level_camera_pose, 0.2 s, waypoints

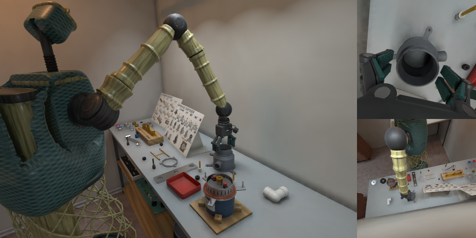R 222 551 1062, 0 100 0, -84 0 -54, 106. Base. Camera 667, -2 32 95, 100 7 0
R556638516500600500416500446106 B500500500

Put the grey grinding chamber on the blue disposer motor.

R555639516
